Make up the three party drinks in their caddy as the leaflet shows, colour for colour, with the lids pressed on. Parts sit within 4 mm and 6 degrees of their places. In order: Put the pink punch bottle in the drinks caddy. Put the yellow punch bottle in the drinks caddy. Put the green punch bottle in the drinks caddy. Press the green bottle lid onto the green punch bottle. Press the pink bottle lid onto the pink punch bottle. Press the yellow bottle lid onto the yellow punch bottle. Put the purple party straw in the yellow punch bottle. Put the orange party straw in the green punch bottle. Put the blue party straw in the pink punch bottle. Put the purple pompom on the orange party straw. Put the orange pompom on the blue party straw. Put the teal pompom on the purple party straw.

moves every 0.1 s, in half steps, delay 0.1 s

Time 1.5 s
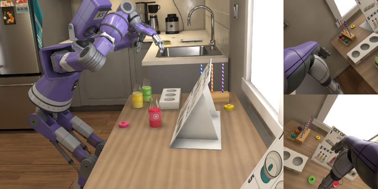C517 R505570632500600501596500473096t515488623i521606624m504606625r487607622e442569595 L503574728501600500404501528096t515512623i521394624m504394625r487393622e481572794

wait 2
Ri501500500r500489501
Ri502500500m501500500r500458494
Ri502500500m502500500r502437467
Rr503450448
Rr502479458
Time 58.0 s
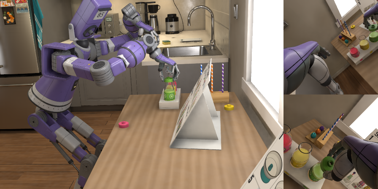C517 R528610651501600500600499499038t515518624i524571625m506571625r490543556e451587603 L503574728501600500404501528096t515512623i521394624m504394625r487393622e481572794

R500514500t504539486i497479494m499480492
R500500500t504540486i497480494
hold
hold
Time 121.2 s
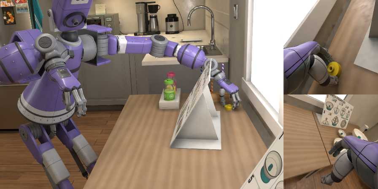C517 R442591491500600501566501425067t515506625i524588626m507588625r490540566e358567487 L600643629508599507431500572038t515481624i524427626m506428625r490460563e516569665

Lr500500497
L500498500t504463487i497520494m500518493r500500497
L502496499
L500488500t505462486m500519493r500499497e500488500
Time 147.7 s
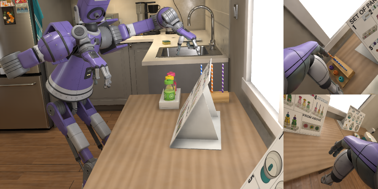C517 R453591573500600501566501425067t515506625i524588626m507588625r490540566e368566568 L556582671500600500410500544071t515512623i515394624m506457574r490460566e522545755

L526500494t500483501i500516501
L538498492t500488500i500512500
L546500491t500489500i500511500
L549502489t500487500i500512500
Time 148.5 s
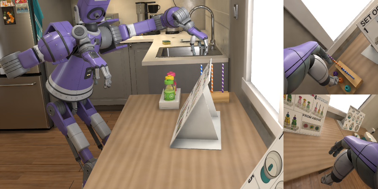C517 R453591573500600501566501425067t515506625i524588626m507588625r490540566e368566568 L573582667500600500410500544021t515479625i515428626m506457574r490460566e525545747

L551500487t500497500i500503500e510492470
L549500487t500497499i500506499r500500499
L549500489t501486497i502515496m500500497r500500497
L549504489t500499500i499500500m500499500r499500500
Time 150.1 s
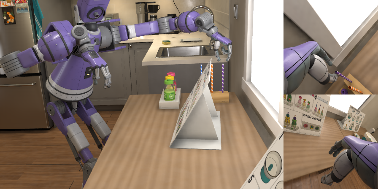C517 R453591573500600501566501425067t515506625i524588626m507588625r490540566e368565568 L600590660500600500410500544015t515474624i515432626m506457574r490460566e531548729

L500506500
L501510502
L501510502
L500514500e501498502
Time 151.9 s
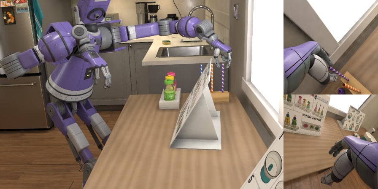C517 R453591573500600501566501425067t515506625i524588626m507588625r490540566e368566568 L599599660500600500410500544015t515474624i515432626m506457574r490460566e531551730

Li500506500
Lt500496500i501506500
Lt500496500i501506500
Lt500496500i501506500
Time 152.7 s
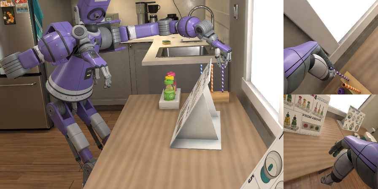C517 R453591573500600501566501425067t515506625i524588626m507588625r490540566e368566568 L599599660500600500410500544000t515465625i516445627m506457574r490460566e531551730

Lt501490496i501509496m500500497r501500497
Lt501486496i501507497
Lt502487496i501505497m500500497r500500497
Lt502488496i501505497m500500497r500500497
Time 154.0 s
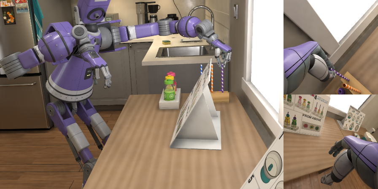C517 R453591573500600501566501425067t515506625i524588626m507588625r490540566e368566568 L600599660500600500410500544000t515466624i517449625m506456564r490459557e531551729

L504482499
L502478499
L502478499
L502482499
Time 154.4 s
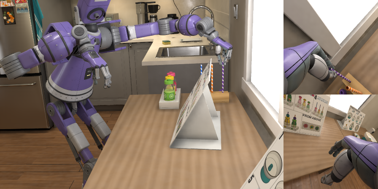C517 R453591573500600501566501425067t515506625i524588626m507588625r490540566e368566568 L600595660500600500410500544000t515466625i517449625m506455563r489457556e531550729

L502482499
L500478500
L500478500
L498480501
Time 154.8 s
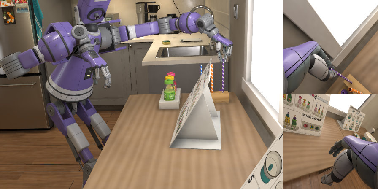C517 R453591573500600501566501425067t515506625i524588626m507588625r490540566e368566568 L601591659500600500410500544000t515466625i517449625m506455563r489457556e531548728

L498480501
L500480500
L500480500
L500480500t502487496i500504498m500499499
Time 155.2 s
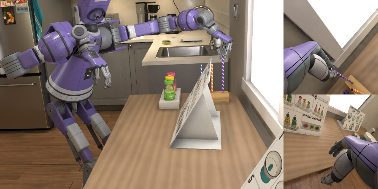C517 R453591573500600501566501425067t515506625i524588626m507588625r490540566e368566568 L601586660500600500410500544000t515466625i517449625m506455563r489457556e531547728

L500480500e499484496
L500482500
L500486500
L499496498
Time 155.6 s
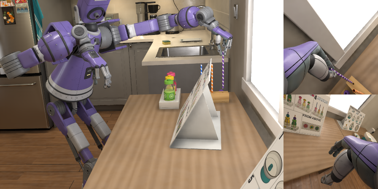C517 R453591573500600501566501425067t515506625i524588626m507588625r490540566e368566568 L600582660500600500410500544000t515466625i517449625m506454562r489457556e530544727

L499496498
hold
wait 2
L499498498
L496494495
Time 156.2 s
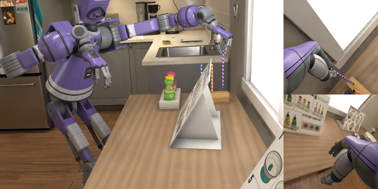C517 R453591573500600501566501425067t515506625i524588626m507588625r490540566e368566568 L600581659500600500410500544000t515466625i517449625m506454562r489457556e530544727

L492486490
L490482485
L488476479
L488470475
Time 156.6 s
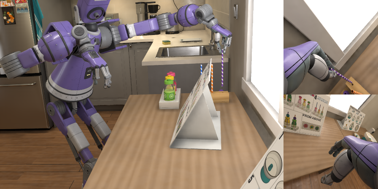C517 R453591573500600501566501425067t515506625i524588626m507588625r490540566e368566568 L599579658500600500410500544000t515466625i517449625m506454562r489457556e530543726

L485466472
L479464469
L475466473
L472468477
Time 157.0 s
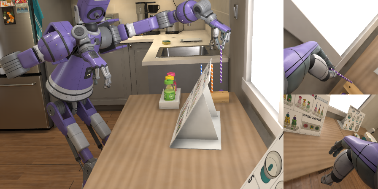C517 R453591573500600501566501425067t515506625i524588626m507588625r490540566e368566568 L595571651500600500410500544000t515466625i517449625m506454562r489457556e530539721

L469472486
L464476497
L458478503
L454478507t503487496i500503498e494482528
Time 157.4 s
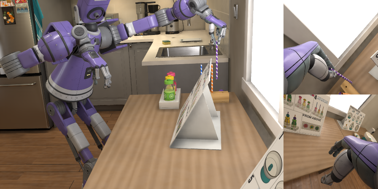C517 R453591573500600501566501425067t515506625i524588626m507588625r490540566e368566568 L589566649501600500410501544000t515466625i517449625m506454562r489457556e529537722

L452480510
L451480513
L451484511
L450482509
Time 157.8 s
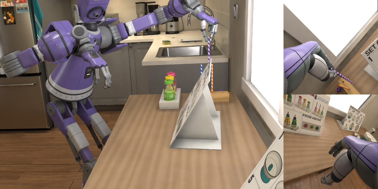C517 R453591573500600501566501425067t515506625i524588626m507588625r490540566e368565568 L579562651501600500410501544000t516466625i517449625m506454562r489457556e528534728

L453482512
L454484514
L455488518
L453492518e489492528
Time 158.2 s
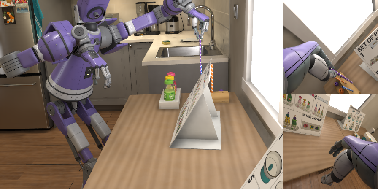C517 R453591573500600501566501425067t515506625i524588626m507588625r490540566e368565568 L569558653501600500410501544000t516466625i517449625m506454562r489457556e527533733

L453496523
L452498525
L450498526
L449502524
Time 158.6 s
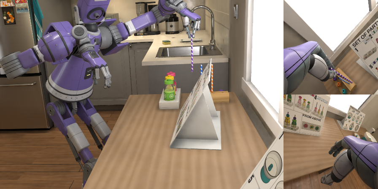C517 R453591573500600501566501425067t515506625i524588626m507588625r490540566e368566568 L558557658501600499410501544000t516466625i517449625m506454562r489457556e524532741

L451500523
L453500523
L456500524e488496524
L454500525
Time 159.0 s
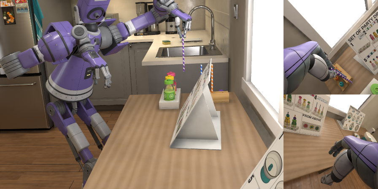C517 R453591573500600501566501425067t515506625i524588626m507588625r490540566e368566568 L547557663501600499410501544000t516466625i517449625m506454562r489457556e522533747

L455498526
L456500526
L459504521
L463510515
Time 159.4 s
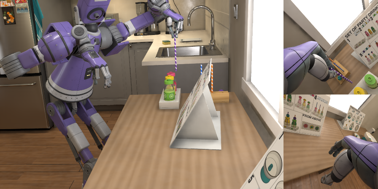C517 R453591573500600501566501425067t515506625i524588626m507588625r490540566e368566568 L538557669501600499410501544000t516466625i517449625m506454562r489457556e520533752

L469516510i501504498
L478518509
L485516506
L491510504
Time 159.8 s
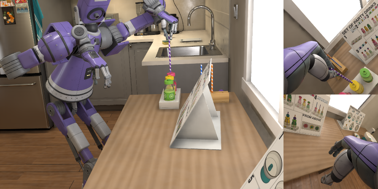C517 R453591573500600501566501425067t515506625i524588626m507588625r490540566e368566568 L532561671501600500410501544000t516466625i517449626m506454562r489457556e520535754

L496504501
L498502501
hold
hold
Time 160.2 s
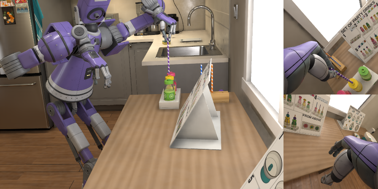C517 R453591573500600501566501425067t515506625i524588626m507588625r490540566e368566568 L531562671500600500410500544000t516466625i517449626m506454562r489457556e519535754

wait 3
L503502501
L503506503
L503508503
L501508502
L500508500
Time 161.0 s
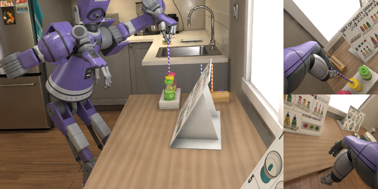C517 R453591573500600501566501425067t515506625i524588626m507588625r490540566e368566568 L532562672500600500410500544000t516466625i517449626m506454562r489457556e519536755

L500508500
L500510500
L500510500
L501510497
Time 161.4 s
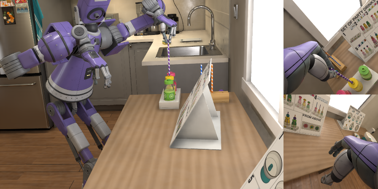C517 R453591573500600501566501425067t515506625i524588626m507588625r490540566e368566568 L532565672500600500410500544000t516466625i517449626m506454562r489457556e520537755

L501508497
L499508498
L500508500
L500508500
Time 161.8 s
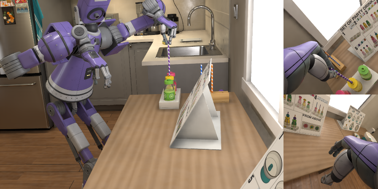C517 R453591573500600501566501425067t515506625i524588626m507588625r490540566e368566568 L532566671500600500410500544000t516466625i517449626m506454562r489457556e520537755

L500508500
L500510500
L500510500e497496503
L500508500
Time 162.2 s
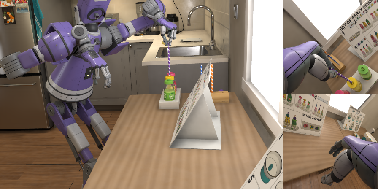C517 R453591573500600501566501425067t515506625i524588626m507588625r490540566e368566568 L532568671500600500410500544000t516466625i517448626m506454562r489457556e520538755

L500506500
L500506500
L500504500
hold
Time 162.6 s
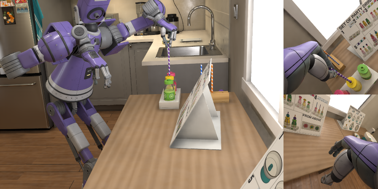C517 R453591573500600501566501425067t515506625i524588626m507588625r490540566e368566568 L532569671500600500410500544000t516466625i517448626m506454562r489457556e520538756

hold
hold
L501502502
hold
L498504501
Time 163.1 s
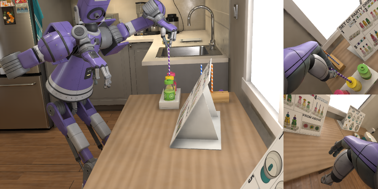C517 R453591573500600501566501425067t515506625i524588626m507588625r490540566e368566568 L532570672500600500410500544000t516466625i517448626m506454562r489457556e519538756

L497504499
L499506498
L502510499
L500512500
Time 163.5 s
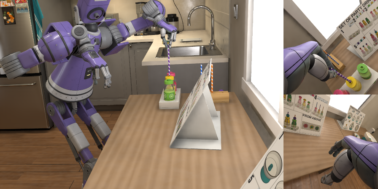C517 R453591573500600501566501425067t515506625i524588626m507588625r490540566e368566568 L532571671500600500410500544000t516466625i517448626m506454562r489457556e520538756

L500510500
L500510500
L500512500
L498512501
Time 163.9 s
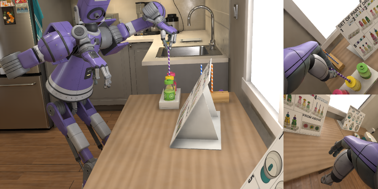C517 R453591573500600501566501425067t515506625i524588626m507588625r490540566e368566568 L532574671500600500410500544000t516466625i517448626m506454562r489457556e520539756

L499512498
L499512498
L500512500
L500512500
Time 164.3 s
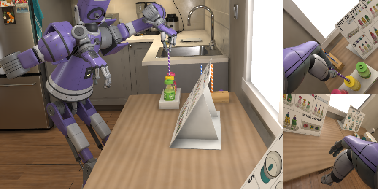C517 R453591573500600501566501425067t515506625i524588626m507588625r490540566e368566568 L531576671500600500410500544000t516466625i517448626m506454562r489457556e520540756

L502512499
L502510499
L500512500
L498512501
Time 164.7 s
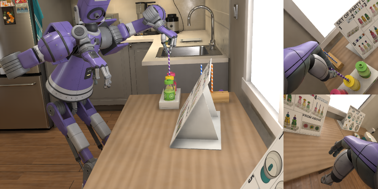C517 R453591573500600501566501425067t515506625i524588626m507588625r490540566e368566568 L532578671500600500410500544000t516466625i517448626m506454562r489457556e520541756

L498512501
L500512500
L500514500
L500512500
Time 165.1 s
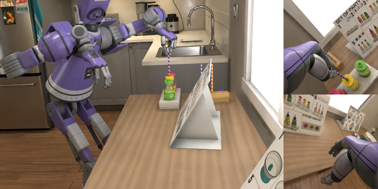C517 R453591573500600501566501425067t515506625i524588626m507588625r490540566e368566568 L531581671500600500410500544000t516466625i517448626m506454562r489457556e520542757

L500510500
L500510500
L500512500
L500512500
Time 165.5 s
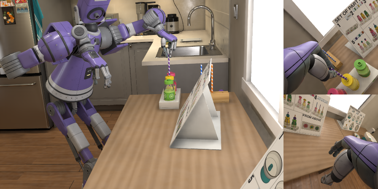C517 R453591573500600501566501425067t515506625i524588626m507588625r490540566e368566568 L531583671500600500410500544000t516466625i517448626m506454562r489457556e520543757

L500512500
L502512499
L502512499
L500512500t501487496i500504498
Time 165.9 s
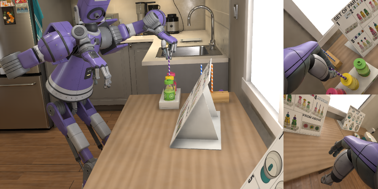C517 R453591573500600501566501425067t515506625i524588626m507588625r490540566e368566568 L532586671500600500410500544000t516466625i517448626m506454562r489457556e521544757

L500510500
L500512500
L500512500
L498512501
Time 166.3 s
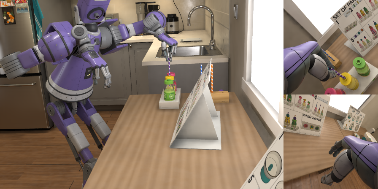C517 R453591573500600501566501425067t515506625i524588626m507588625r490540566e368566568 L532589671500600500410500544000t515466624i517448626m506454562r489457556e521545757

L500512500
L500512500
L499512498
L499512498
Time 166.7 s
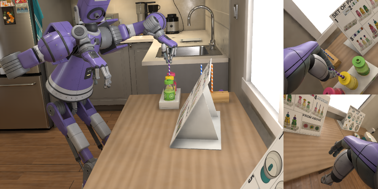C517 R453591573500600501566501425067t515506625i524588626m507588625r490540566e368566568 L532591671500600500410500544000t515466624i517448626m506454562r489457556e521546757

L499512498
L499510498
L498510501
L499510503
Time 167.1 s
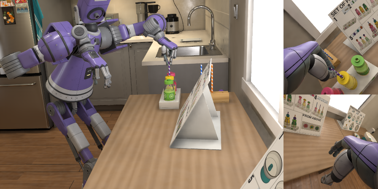C517 R453591573500600501566501425067t515506625i524588626m507588625r490540566e368566568 L531593671500600500410500544000t515466624i517448626m506454562r489457556e521547757

L499512503e499498503
Re500498500 L500512500
L500512500e500500500
L500514500
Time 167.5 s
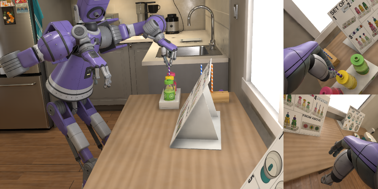C517 R453591573500600501566501425067t515506625i524588626m507588625r490540566e368566568 L531596671500600500410500544000t515466624i517448626m506454562r489457556e521548757

L502508499
L500516500
L500512500
L500500500
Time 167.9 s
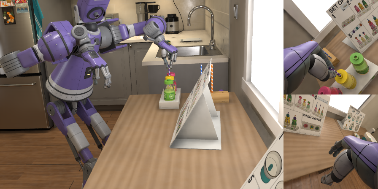C517 R453591573500600501566501425067t515506625i524588626m507588625r490540566e368565568 L531598671501600499410501544000t515465624i517448626m506454562r489457556e521548757

hold
hold
hold
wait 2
L500500500t502491498i501503499
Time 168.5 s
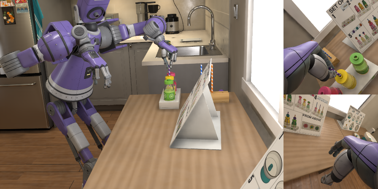C517 R453591573500600501566501425067t515506625i524588626m507588625r490540566e368565568 L531597671500600500410500544000t515466625i517448626m506454562r489457556e521548757

Lt500497499i500501500
Lt500501500i500499500
Lt500501500i500498501
Lt500502500i499498501
Lt500502500i499496501
Lt500505499i498492500m500501502r500501502
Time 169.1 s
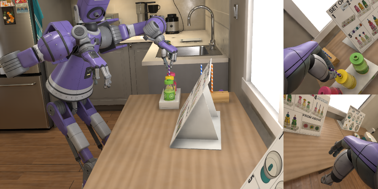C517 R453591573500600501566501425067t515506625i524588626m507588625r490540566e368565568 L531597671500600500410500544003t515468625i516446626m506454562r489457556e521548757

Lt500510500i498486500m500501506r500501505
Lt500509500i499487499r501502506
Lt500505500m500503505r501502506
Lt501500500m500501504r500501505
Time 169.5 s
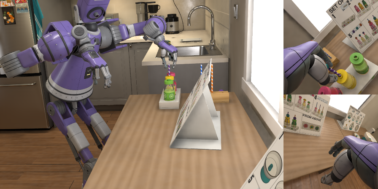C517 R453591573500600501566501425067t515506625i524588626m507588625r490540566e368565568 L531597671500600500410500544018t515477625i515433626m506456568r490459561e521548757

Lt501497500i500499500m500500505
Lt500497500r500500502
Lt500498500m500500502
Li500501500m500500501
Lm500500501
